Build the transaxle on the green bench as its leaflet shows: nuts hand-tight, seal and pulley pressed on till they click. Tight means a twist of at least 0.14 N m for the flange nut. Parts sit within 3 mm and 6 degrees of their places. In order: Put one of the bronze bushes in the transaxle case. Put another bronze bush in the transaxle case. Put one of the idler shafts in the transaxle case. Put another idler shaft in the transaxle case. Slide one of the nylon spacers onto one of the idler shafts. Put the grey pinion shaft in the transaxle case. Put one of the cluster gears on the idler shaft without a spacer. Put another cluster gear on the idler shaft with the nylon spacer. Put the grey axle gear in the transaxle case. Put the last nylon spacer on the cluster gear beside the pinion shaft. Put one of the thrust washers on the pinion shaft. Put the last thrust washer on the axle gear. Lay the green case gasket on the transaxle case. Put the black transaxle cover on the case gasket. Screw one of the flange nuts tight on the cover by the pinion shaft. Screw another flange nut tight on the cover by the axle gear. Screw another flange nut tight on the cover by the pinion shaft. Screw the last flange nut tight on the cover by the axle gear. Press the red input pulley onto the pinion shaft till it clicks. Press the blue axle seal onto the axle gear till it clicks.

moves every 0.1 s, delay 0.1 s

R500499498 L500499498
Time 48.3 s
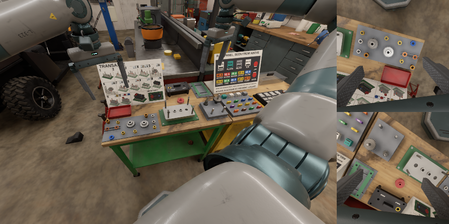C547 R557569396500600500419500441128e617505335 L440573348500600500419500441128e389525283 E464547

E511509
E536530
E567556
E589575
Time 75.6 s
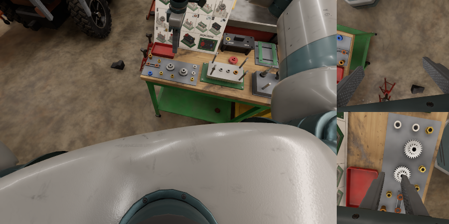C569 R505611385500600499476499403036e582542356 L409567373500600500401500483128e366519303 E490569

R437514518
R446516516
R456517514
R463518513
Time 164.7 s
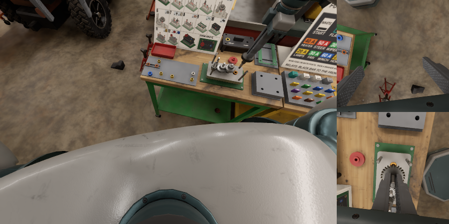C569 R595599359499600500470500404011e654546300 L409567373500600500401500483128e366519303 E490569

R500518498
R499515499
R499510499
R499504499
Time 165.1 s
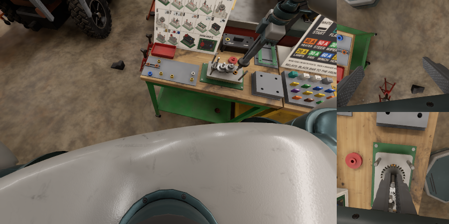C569 R595606359499600500470500404011e655547299 L409567374500600500401500483128e366519303 E490569

hold
hold
hold
R499501499
R499503499
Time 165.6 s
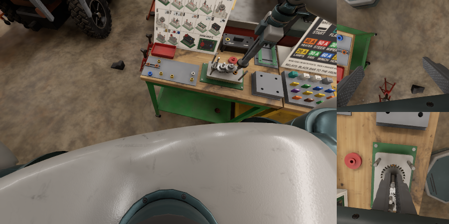C569 R595607359499600500470500404011e655548299 L409567374500600500401500483128e366519303 E490569

R499503499
R499501499
hold
hold
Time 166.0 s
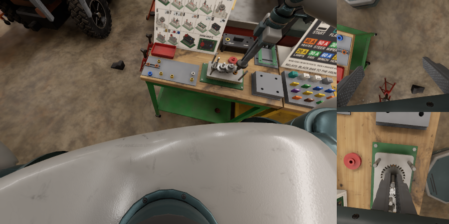C569 R595608359499600500470500404011e655548299 L409567374500600500401500483128e366519303 E490569

hold
R499499498
R499501498
R499503498
R499504498
R499503498
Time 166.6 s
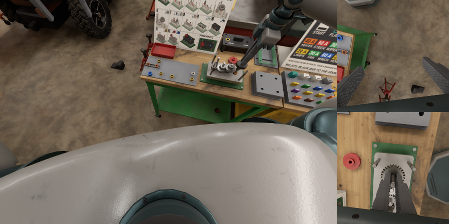C569 R595610359499600500470500404011e655548298 L409567374500600500401500483128e366519303 E490569

hold
R499499499
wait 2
R499500499
R499502499
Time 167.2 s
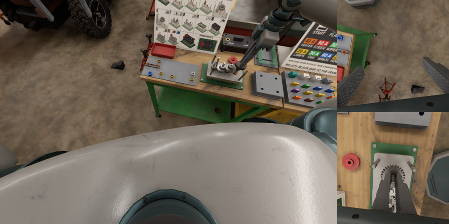C569 R595611359499600500470500404011e655549298 L409567374500600500401500483128e366519303 E490569

R499504499
R499505498
hold
hold
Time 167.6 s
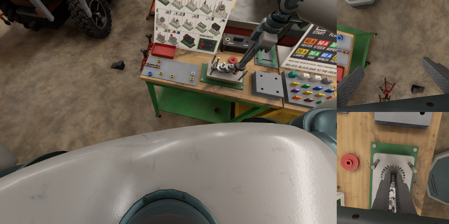C569 R595613359499600500470500404011e655549298 L409567374500600500401500483128e365519303 E490569

hold
R499498499
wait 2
R499501499
R499504499
R499507499
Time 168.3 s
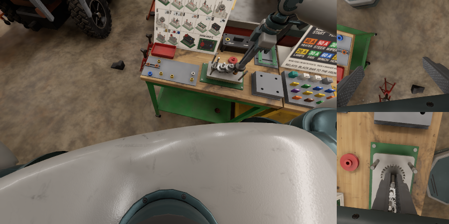C569 R595613359499600500470500404011e655549298 L409567374500600500401500483128e366519303 E490569

R500507499
hold
hold
hold
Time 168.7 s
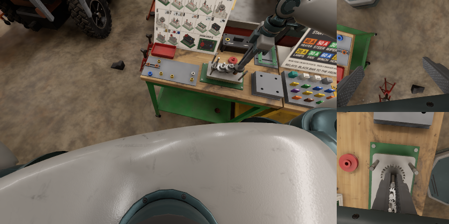C569 R595615359499600500470500404011e655550298 L409567374500600500401500483128e366519303 E490569

hold
R500501499
R500500499500500500520
hold
hold
